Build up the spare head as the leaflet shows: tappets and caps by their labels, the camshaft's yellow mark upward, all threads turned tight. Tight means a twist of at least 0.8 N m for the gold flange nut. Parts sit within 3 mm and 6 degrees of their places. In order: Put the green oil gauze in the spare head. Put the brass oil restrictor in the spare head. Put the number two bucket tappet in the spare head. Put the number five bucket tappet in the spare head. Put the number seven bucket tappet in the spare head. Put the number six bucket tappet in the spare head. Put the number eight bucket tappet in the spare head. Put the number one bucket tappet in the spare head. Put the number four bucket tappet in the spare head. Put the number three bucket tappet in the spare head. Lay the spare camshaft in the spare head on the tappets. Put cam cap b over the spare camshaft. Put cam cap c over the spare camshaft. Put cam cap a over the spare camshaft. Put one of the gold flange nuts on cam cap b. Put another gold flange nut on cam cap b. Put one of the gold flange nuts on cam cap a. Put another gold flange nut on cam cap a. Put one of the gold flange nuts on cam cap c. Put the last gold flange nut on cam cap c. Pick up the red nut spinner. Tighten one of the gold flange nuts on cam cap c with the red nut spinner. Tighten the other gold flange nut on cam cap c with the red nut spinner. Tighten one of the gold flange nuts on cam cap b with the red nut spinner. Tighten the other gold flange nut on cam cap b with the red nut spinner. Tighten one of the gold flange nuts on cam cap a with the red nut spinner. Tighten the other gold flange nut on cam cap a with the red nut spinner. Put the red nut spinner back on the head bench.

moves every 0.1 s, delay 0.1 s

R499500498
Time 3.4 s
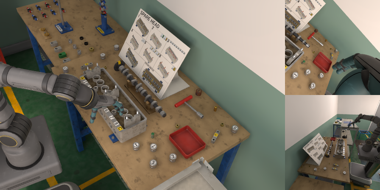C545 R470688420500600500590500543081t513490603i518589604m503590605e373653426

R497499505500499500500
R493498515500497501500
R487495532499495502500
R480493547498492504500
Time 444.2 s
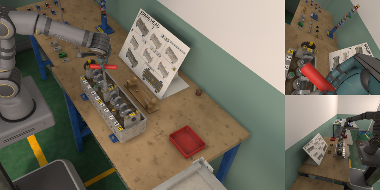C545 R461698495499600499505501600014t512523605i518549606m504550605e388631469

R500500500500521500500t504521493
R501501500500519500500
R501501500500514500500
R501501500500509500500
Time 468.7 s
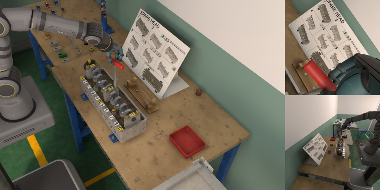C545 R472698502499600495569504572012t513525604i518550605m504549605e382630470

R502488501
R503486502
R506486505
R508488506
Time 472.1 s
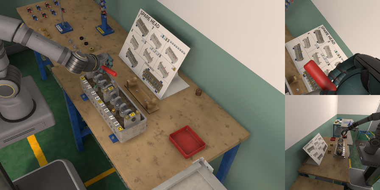C545 R464699493519595525554469578012t513525604i518550605m503549605e374629465

R504501504499500500500
R504500505498500501500
R505499506497500502500
R506497508494500504500
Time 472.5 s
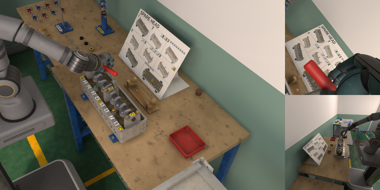C545 R465700494519595524554469578012t513525604i518550605m503549605e375629465

R508496510492500506500
R510495511490500507500
R511496512490500508500
R511497513489500508500
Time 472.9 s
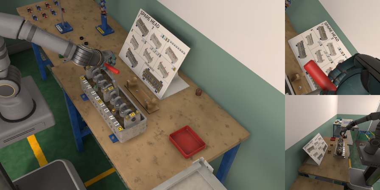C545 R467699497512598516555480581012t513525604i518550605m503549605e378629467

R511498513489500508500
R511498513489500508500
R510499512490499508500
R508499510491496507500
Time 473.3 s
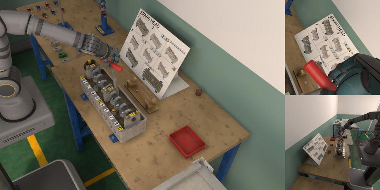C545 R470699500503600504556495582012t513525604i518550605m503549605e383630469

R506500508493493505500
R504500505496500503500
R503500502498509501500
R502500500499518500500
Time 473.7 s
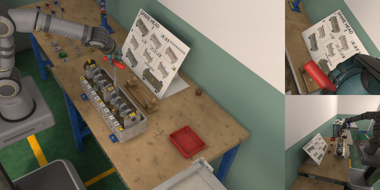C545 R472699502497600497554504584012t513525604i518550605m503549605e386630471

R501500500500521500500
R501500500500518500500
R501501500500514500500
R501501499500509500500
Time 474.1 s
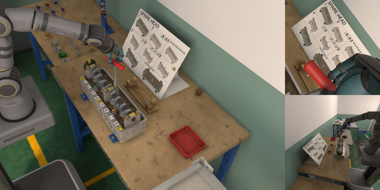C545 R472699502496600497568505573012t513525604i518550605m503549605e384630470

R500502500
hold
hold
hold
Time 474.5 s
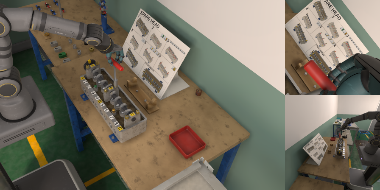C545 R472700502496600498574505567012t513525604i518550605m503549605e383630470

Rt500513496i499493497m500494497
Rt500504499i500498499m500498499
Rt500499500i500501500m500501500
Rt500499500i500501500m500501500
Rt500499500i500502500m500502500
Rt500498500i500502500m500502500
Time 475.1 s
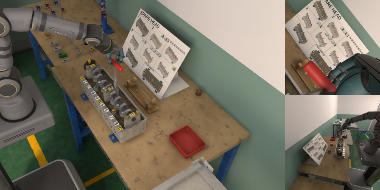C545 R472700502496600498574505567017t513522604i518552605m503551605e383630470

Rt500495500i500507500m500507500
Rt500488500i500513500m500514500
Rt500485500i500517500m500517500
Rt500483500i500518500m500519500
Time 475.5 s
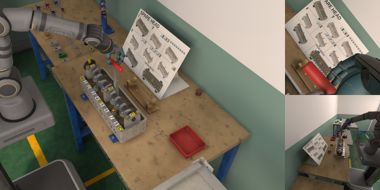C545 R472700502496600498574504567032t513515604i518561605m503560605e383630470

Rt500482500i500518500m500518500
Rt500482499i500518500m500519500
Rt500488499
Rt500495499
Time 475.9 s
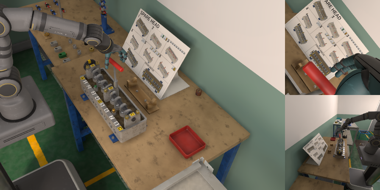C545 R472700502496600498574504567077t513494604i518584605m503583606e383630470

hold
hold
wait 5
R500499500498501503500
R500497500495502505500
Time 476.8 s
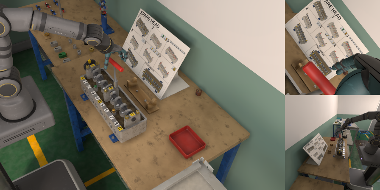C545 R472700502496600498574505567081t513492604i518587605m503587605e383630470

R500495500492503508500
R500493500490504510500
R500492499489504512500
R500492499489505512500
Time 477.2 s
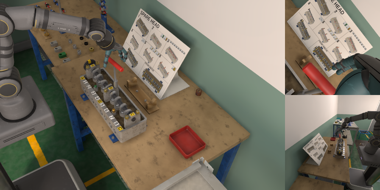C545 R471698502487599490575516564081t513492604i518587605m503587605e385630471

R500493499490504511500
R500494499491503509500
R503496496494501506500
R505498490496499504500
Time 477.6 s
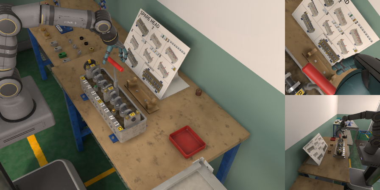C545 R471696501474595480574532558081t513492604i518587605m503587605e390632474

R507499481499497502500
R506500473500495501500
R495500463500492500500
R482500457500489500500
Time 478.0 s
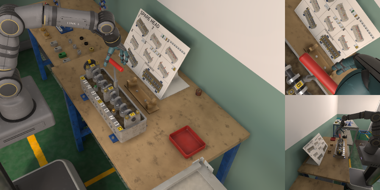C545 R472696494474594478571534561081t513492604i518587605m503587605e391632473

R465500466500488500500
R455500480500488500500
R463500493500491500500
R477500499
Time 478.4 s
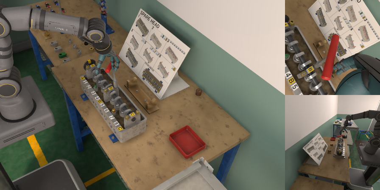C545 R462696486477594475564534569081t513492604i518588605m503587605e383630469

hold
R498500500
hold
hold
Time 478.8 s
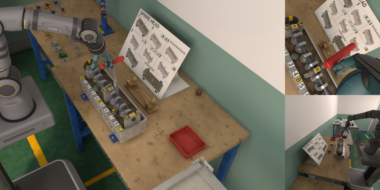C545 R458696486478594474562534571081t513492604i518587605m503587605e378629468

R494500517500496500500
R490500533500492500500
R500500546500488500500
R517500547500487500500
R539500533500487500500
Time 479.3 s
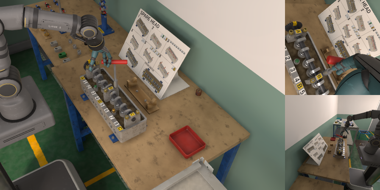C545 R456695493480594473557534575081t513492604i518587605m503587605e378629469

R552501514500487500500m501501500
R552501486500486500500
R542501464500486500500m500501500
R519501450500487500500
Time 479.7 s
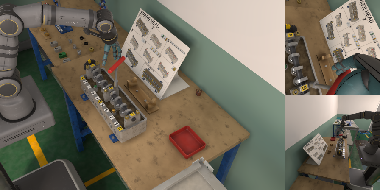C545 R470695500483594470546535582081t513492604i518587605m504587605e393633474

R495501447500487500500
R471500462500487500500
R456500481500487500500
R456500509500487500500
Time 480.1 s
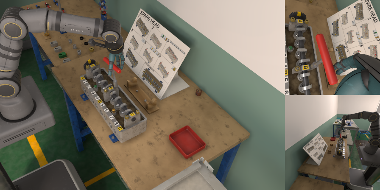C545 R472696485488594468533534588081t513492604i518588605m503588605e394633471

R466500531500486500500
R490500546500486500500
R514500549500487500500
R538501537500487501500
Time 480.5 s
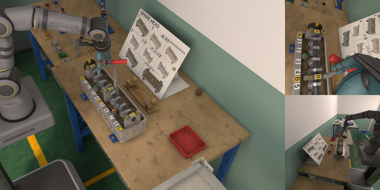C545 R461696491493594467520534592081t513492604i518587605m503587606e386630470

R552501517500487501500
R553501490500487500500
R544501467500487500500
R521501452500487499500
